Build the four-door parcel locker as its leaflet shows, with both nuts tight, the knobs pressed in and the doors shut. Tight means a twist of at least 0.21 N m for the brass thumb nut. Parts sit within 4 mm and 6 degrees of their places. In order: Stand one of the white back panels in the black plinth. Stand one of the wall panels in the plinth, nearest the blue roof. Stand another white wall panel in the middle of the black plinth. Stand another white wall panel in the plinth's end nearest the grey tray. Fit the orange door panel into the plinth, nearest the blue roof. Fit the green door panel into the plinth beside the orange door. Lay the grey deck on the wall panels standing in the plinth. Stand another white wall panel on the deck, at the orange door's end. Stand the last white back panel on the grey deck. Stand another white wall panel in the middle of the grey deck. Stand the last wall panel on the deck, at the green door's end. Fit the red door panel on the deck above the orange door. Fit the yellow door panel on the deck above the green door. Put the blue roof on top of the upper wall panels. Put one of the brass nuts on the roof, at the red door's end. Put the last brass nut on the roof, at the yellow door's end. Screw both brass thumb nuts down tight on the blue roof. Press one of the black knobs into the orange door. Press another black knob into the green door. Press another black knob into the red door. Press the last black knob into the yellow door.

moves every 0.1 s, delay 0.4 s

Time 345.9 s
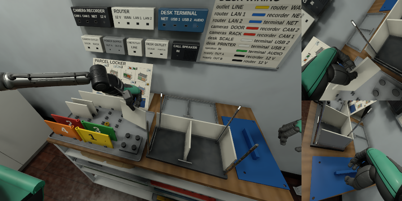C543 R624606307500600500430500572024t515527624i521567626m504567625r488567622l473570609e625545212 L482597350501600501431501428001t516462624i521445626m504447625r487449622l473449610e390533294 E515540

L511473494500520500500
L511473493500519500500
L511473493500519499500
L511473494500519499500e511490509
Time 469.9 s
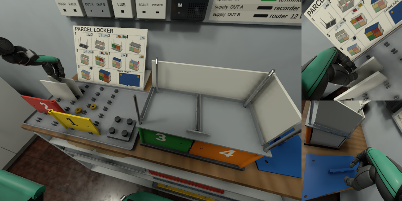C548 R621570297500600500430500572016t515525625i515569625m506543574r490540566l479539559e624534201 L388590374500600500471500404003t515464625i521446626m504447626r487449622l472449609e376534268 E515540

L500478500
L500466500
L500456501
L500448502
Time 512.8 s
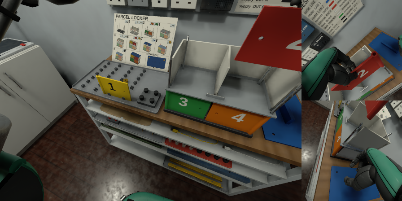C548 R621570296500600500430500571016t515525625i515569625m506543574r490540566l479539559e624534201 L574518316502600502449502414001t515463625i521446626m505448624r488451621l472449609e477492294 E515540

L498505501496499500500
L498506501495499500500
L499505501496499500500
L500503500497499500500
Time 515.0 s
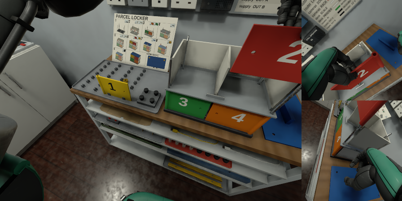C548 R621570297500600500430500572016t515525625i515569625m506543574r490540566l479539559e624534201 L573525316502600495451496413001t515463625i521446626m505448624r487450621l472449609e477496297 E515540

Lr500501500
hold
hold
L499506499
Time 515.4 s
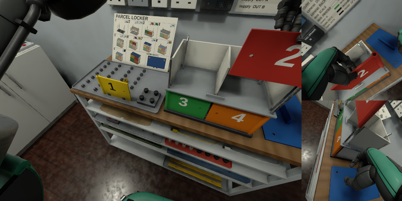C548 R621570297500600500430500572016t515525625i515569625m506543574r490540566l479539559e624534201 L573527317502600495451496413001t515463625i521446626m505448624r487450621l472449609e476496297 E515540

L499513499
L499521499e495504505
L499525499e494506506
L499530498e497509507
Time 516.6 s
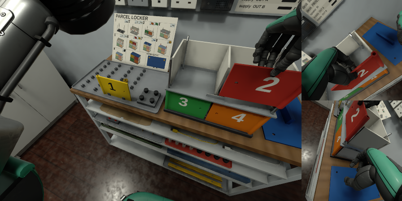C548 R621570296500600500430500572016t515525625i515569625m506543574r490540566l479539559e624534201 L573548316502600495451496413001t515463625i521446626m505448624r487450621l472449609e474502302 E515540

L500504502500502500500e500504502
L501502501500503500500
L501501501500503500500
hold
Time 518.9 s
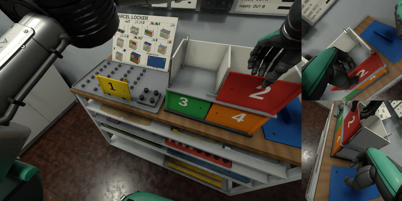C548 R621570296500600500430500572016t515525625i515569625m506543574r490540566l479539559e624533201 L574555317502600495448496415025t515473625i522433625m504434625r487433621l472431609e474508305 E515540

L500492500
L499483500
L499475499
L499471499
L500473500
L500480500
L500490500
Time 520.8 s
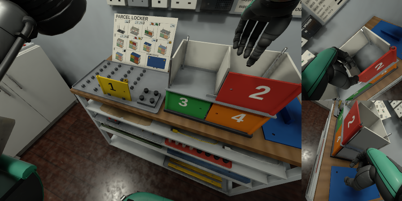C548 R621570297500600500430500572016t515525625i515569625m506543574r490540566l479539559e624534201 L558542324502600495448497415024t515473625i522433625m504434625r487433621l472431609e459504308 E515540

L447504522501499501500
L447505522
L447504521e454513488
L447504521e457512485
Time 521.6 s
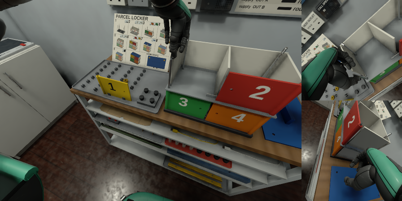C548 R621570297500600500430500572016t515525625i515569625m506543574r490540566l479539559e624534201 L515545341501600498449499414024t515473625i522433625m504434625r487433621l472431609e418512307 E515540

L446503521e470513478
L447502520501499500500
L447503520
L448505520
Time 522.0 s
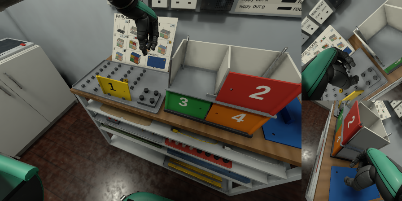C548 R621570296500600500430500572016t515525625i515569625m506543574r490540566l479539559e624534201 L493547350501600498450498413024t515473625i522433625m504434625r487433621l472431609e402517300 E515540

L450513521501499501500
L455524519
L466538514
L478547509
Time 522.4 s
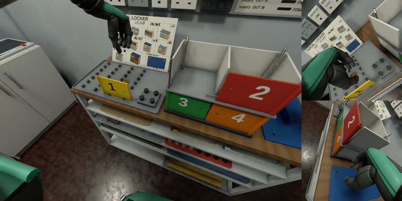C548 R621570297500600500430500572016t515525625i515569625m506543574r490540566l479539559e624534201 L471549359501600499451500413024t515473625i522433625m504434625r487433621l472431609e391523291 E515540

L489550505
L496546503
L500539501
L500532499
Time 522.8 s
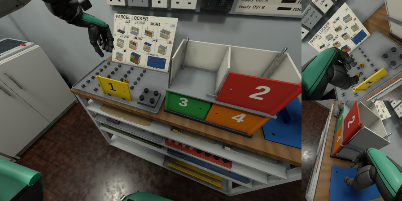C548 R621570297500600500430500572016t515525625i515569625m506543574r490540566l479539559e624534201 L453558366500600500451500413024t515473625i522433625m504434625r487433621l472431609e385528285 E515540

L500524499
L500517499
L501508499
hold
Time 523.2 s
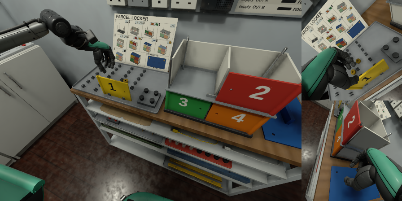C548 R621570297500600500430500572016t515525625i515569625m506543574r490540566l479539559e624534201 L450577368500600499451500413024t515473625i522433625m504434625r487433621l472431609e384532283 E515540

hold
hold
L499504500
L499509500e500497501
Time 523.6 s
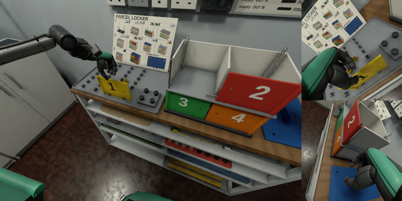C548 R621570297500600500430500572016t515525625i515569625m506543574r490540566l479539559e624534201 L451584368500600500451500413025t515473625i522433625m504434625r487433621l472431609e383534282 E515540

L498512500
L499511500
L498510500
L499508500
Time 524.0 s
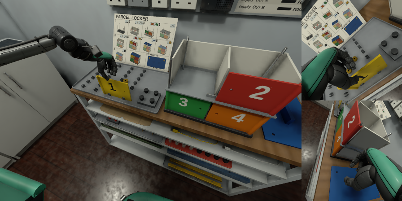C548 R621570297500600500430500572016t515525625i515569625m506543574r490540566l479539559e624534201 L450585368500600500451500413025t515473625i522433625m504434625r487433621l472431609e383534282 E515540

L499504500
hold
hold
hold
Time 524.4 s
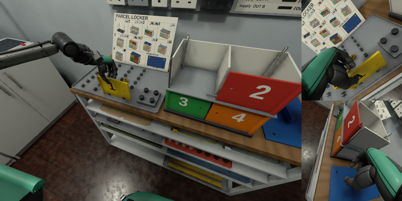C548 R621570296500600500430500572016t515525625i515569625m506543574r490540566l479539559e624533201 L450589367500600500451500413025t515473625i522433625m504434625r487433621l472431609e383533282 E515540

Lt500494500i499504500m500504500r500505500l500505500
hold
Lm500504500l500505500
Lt500495500i500504500m500504500r500505500l500505500
Lt500495500i500504500m500504500l500505500
Lt500495500i500504500m500504500r500505500l501505500
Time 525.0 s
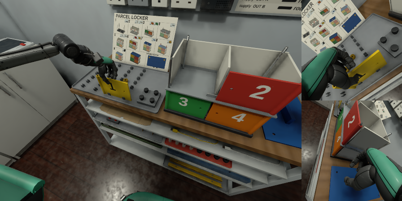C548 R621570296500600500430500572016t515525625i515569625m506543574r490540566l479539559e624533201 L450590367500600500451500413023t515472625i521434625m504434625r487434621l472432609e383533282 E515540

Lt500495500i500504500m500505500r500505500l501505500
Lt500495500i500504500r500505500l500505500
Lt500495500i500504500m500505500r500505500l500505500
Lt500497499i500501500m499500500l500503500
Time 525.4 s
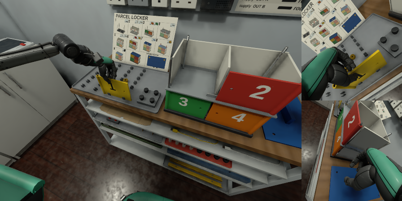C548 R621570296500600500430500572016t515525625i515569625m506543574r490540566l479539559e624533201 L450590367500600500451500413010t515465625i521439625m504440625r487440621l472439609e383533282 E515540

Lt501491497i500503499m500501499
Lt501485494i500506497m500502498r501502499
Lt502482493i500508497m500504498r501503499
hold
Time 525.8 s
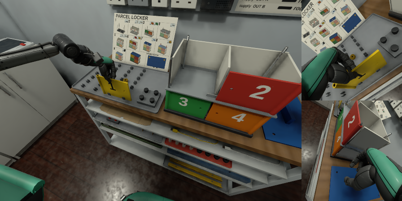C548 R621570296500600500430500572016t515525625i515569625m506543574r490540566l479539559e624533201 L450590367500600500451500413003t515462625i521443626m504444626r487446622l472445609e383533282 E515540

Lt501484494i499509497
Lm501504498
hold
hold
L500499500500501500500
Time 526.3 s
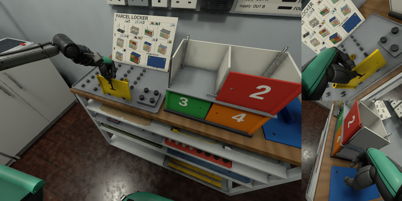C548 R621570296500600500430500572016t515525625i515569625m506543574r490540566l479539559e624533201 L450590367500600500451500413001t515460624i521443625m504444625r487447622l472446609e383533282 E515540

L500497499500503500500
L501495500501503500500
L500493500501503500500
L501491500500502500500
L500488500
L501482500
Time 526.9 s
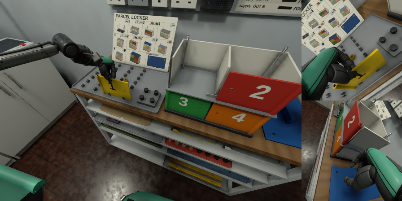C549 R621570296500600500430500572016t515525625i515569625m506543574r490540566l479539559e624533201 L450590367500600500449500414001t515460624i521443625m505444625r488447622l472446609e383533282 E515540

L500477499
L499468499500501500500
L499460500
L500451500
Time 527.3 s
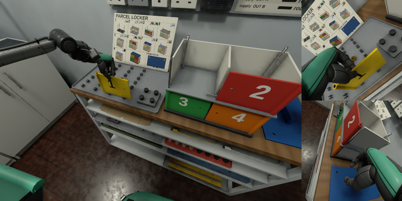C548 R621570296500600500430500572016t515525625i515569625m506543574r490540566l479539559e624533201 L450586367500600500447500415001t516460624i521443625m505444625r488448622l472446609e383533282 E515540

L500446500
L500443499
L500443498
L502444498e509484509
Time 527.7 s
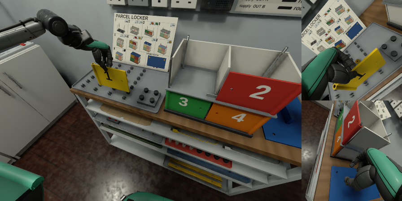C548 R621570296500600500430500572016t515525625i515569625m506543574r490540566l479539559e624533201 L450572367500600500446500416001t516460624i521443625m505445625r488448622l472446609e383531282 E515540

L505445498e512481512
L516450495e513480512
L527457490
L538466486
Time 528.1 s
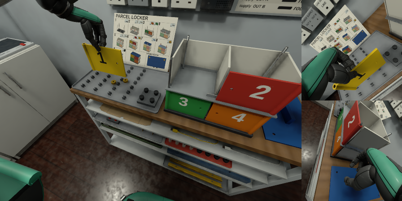C548 R621570296500600500430500572016t515525625i515569625m506543574r490540566l479539559e624534201 L450549367500600500446500416001t516460624i521443625m505445625r488448622l472446609e385527284 E515540

L544475483500501500500
L548483481
L551485480501501499500
L551487480e522483513
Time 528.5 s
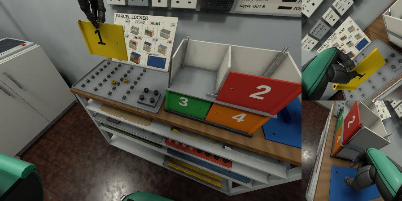C549 R621570296500600500430500572016t515525625i515569625m506543574r490540566l479539559e624534201 L457530364500600500446500416001t516460624i521443625m505445625r488448622l472446609e390519289 E515540

L550488479500501499500e524481512
L550488478
L551489479500501500500
L552487480501501499500
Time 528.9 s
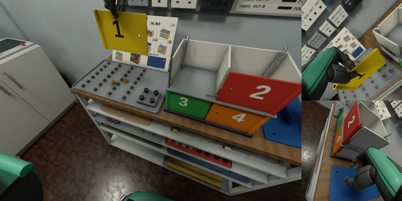C548 R621570296500600500430500572016t515525625i515569625m506543574r490540566l479539559e624534201 L477523356501600501445501416001t516460624i521443625m505445625r488448622l472446609e398514295 E515540

L552488480
L550487479t500485494m500503499r500503499e536480507
L548488479500501500500e537480504
L545490481e535483502
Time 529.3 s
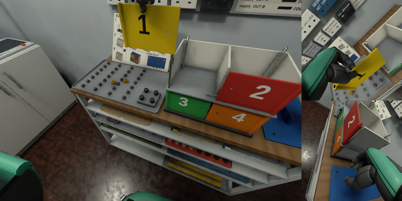C548 R621570296500600500430500571016t515525625i515569625m506543574r490540566l479539559e624534201 L498518348501600501444501417001t516460624i521443625m505445625r488448622l472446609e409506300 E515540

L541497483501501499500
L533502487501501499500
L525509489
L514513493
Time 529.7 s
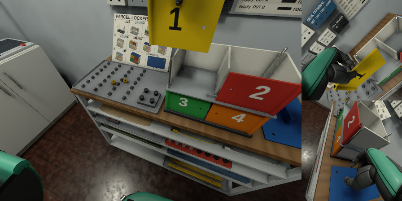C548 R621570297500600500430500572016t515525625i515569625m506543574r490540566l479539559e624533201 L518514340501600501443501418001t516460624i520443625m505445625r487448622l472446609e424499304 E515540

L507513496
L502508500
hold
L499500500
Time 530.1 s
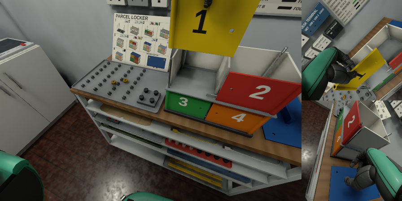C548 R621570296500600500430500572016t515525625i515569625m506543574r490540566l479539559e624533201 L531515334501600502443502418001t516460624i520442625m505445625r487448622l472446609e435496305 E515540

hold
hold
L498501499500501500500
L497504499t499485494i500510496
L497505500500502500500
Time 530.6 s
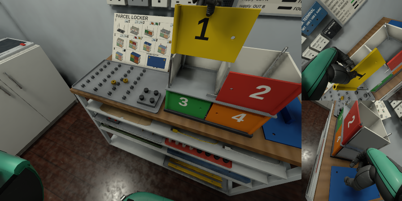C548 R621570296500600500430500572016t515525625i515569625m506543574r490540566l479539559e624533201 L532518334502600502443503418001t516460624i520442625m505445625r487448622l472446609e436497305 E515540

L498505501
L498504501
L498504500500501499500
L498504499
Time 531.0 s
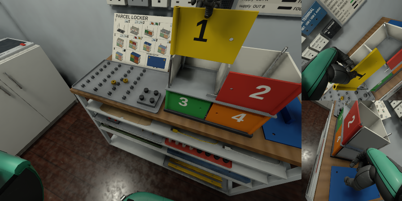C548 R621570296500600500430500572016t515525625i515569625m506543574r490540566l479539559e624534201 L531520334502600502442503419001t516460624i521443625m505445625r487448622l472446609e435498306 E515540

L498504499
L499504500
L500505500
L500505500
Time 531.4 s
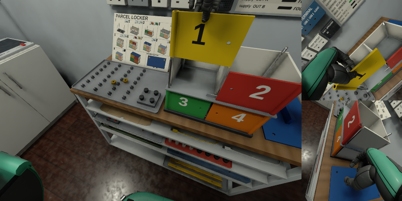C548 R621570296500600500430500572016t515525625i515569625m506543574r490540566l479539559e624534201 L530522334502600502440503420001t515460624i521443625m505445625r487448622l472446609e433499306 E515540

L499505499
L499504500e498499499
L499504500e499498499
L499504500
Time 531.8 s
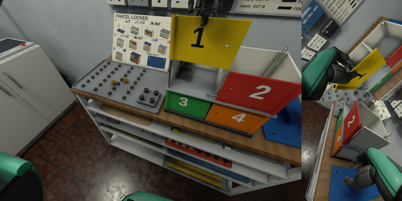C548 R621570296500600500430500572016t515525625i515569625m506543574r490540566l479539559e624534201 L530524334502600502440503420001t515460624i521443625m505445625r487448622l472446609e432500306 E515540

L499505499r501504498
L499505500
L499504500
hold
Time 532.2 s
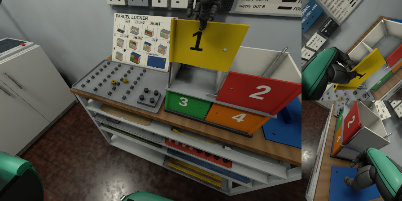C548 R621570296500600500430500572016t515525625i515569625m506543574r490540566l479539559e624534201 L530526334502600502440503420001t515460624i521443625m505445625r487448622l472446609e432500306 E515540

L500500500
hold
hold
L500506500
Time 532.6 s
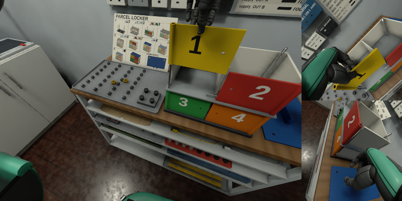C548 R621570297500600500430500572016t515525625i515569625m506543574r490540566l479539559e624534201 L530528334502600502440503420001t516460624i521443625m505445625r488449621l472446609e431501307 E515540

L500513500
L499522500
L499526499
L499530499
L500533500e495510503
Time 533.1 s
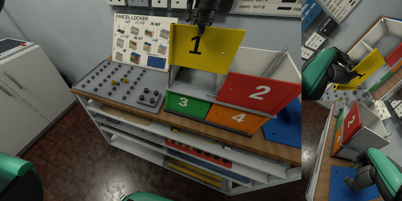C548 R621570297500600500430500572016t515525625i515569625m506543574r490540566l479539559e624534201 L530529334503600502440503420001t516460624i521443625m505445625r488449621l472446609e431502307 E515540

L500531501
L500526501
L499520500
L499515499
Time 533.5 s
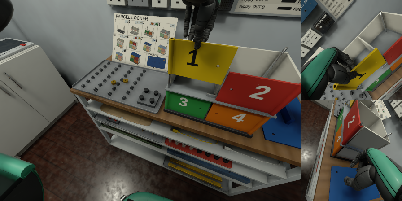C548 R621570297500600500430500572016t515525625i515569625m506543574r490540566l479539559e624534201 L530539334503600502440503420001t516460624i521443625m505445625r488448621l472446609e429506309 E515540

L499511499
L499508500
L499507501500499500500
L500505502500498500500
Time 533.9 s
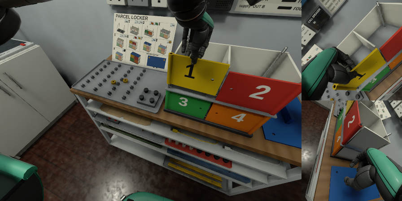C548 R621570296500600500430500572016t515525625i515569625m506543574r490540566l479539559e624533201 L530550334502600502440503420001t516460624i521443625m505445625r488448621l472446609e428509310 E515540

L500504502500497500500
L500502502500497500500t498485495m500502500r500503498
hold
hold
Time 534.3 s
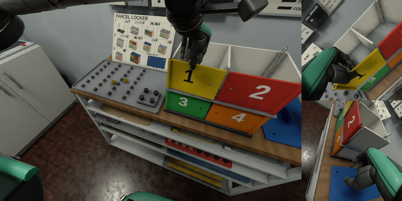C548 R621570296500600500430500572016t515525625i515569625m506543574r490540566l479539559e624534201 L530554334502600502440503420001t516460624i521443625m505445625r488448621l472446609e428511310 E515540

hold
L500500500
hold
hold
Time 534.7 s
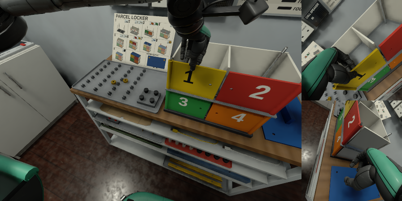C548 R621570296500600500430500572016t515525625i515569625m506543574r490540566l479539559e624534201 L530555335502600502443503418001t515460625i521443625m505445626r487448621l472446609e429511311 E515540

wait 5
Lt499486495i499509497m500503499r501502499
Lt499493498i500504499m500501500r500501500
Lt500501500i501500500m500499500r499500500
Li500499500r500499500l500499500
L500500500t500502500i500498500m500498500r500498500l500498500
Lt500502500i500498500m500497500r500497500l500497500
Lt500503500i500497500m500496500r500496500l500496500
Lt500510500i500492500m500492500r500491500l500489500
Lt500510500i500491500m500492500r501491500
Li500495500r501491500l500492500
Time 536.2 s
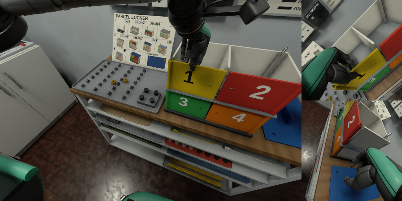C548 R621570296500600500430500572016t515525625i515569625m506543574r490540566l479539559e624534201 L530555335502600502443503418005t515462625i521441626m504443626r487446621l472445609e429511310 E515540

Li500499500l500495500
Li500501500r500497500
hold
hold
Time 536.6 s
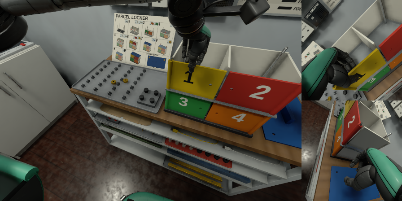C548 R621570296500600500430500572016t515525625i515569625m506543574r490540566l479539559e624534201 L530555335502600502443503418023t515472625i521433626m504435626r487437621l472435609e429511310 E515540

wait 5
L499496500
L498491500
L498483500
L499475500
L500471500
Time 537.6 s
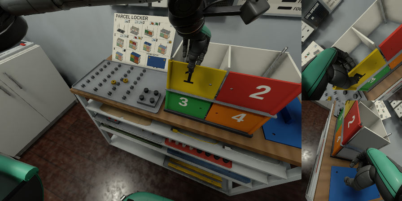C548 R621570296500600500430500572016t515525625i515569625m506543574r490540566l479539559e624534201 L530555335502600502443503418025t515473625i521433625m504433626r487433621l472431609e429511310 E515540

L500473500
L501481500
L500491500
hold
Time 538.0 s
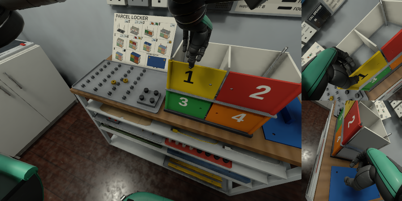C548 R621570296500600500430500572016t515525625i515569625m506543574r490540566l479539559e624534201 L530549335502600502443503418025t515473625i521433626m504433626r487433621l472431609e429509310 E515540

hold
hold
B502499499
B508498495
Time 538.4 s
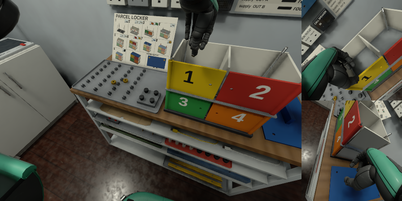C548 R621570296500600500430500572016t515525625i515569625m506543574r490540566l479539559e624534201 L530541335502600502443503418025t515473625i521433626m504433626r487433621l472431609e430507309 E515540

B517495490
B525493485
B531490481
B535489479
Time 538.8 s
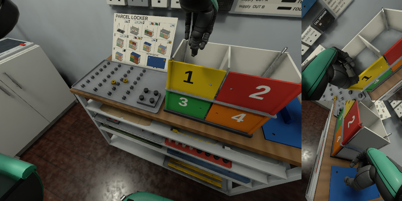C548 R621570297500600500430500572016t515525625i515569625m506543574r490540566l479539559e624534201 L530541335502600502443503418025t515473625i521433626m504433626r487433621l472431609e430507309 E515540

B537488478
B537489478
B534490479
B530491482
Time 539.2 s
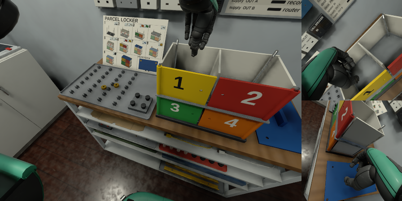C549 R621570296500600500430500572016t515525625i515569625m506543574r490540566l479539559e623533200 L530541335502600502443503418025t515473625i521433625m504433626r487433621l472431609e428507307 E515540

B523493486
B515495491
L499498497
hold
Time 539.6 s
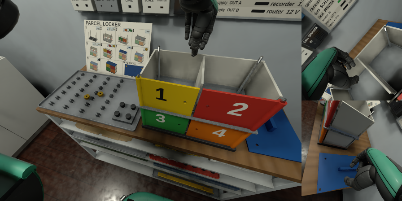C549 R621570296500600500430500572016t515525625i515569625m506543574r490540566l479539559e623533200 L530541335502600502443503418025t515473625i521433625m504433626r487433621l472431609e428507307 E515540

hold
hold
hold
hold
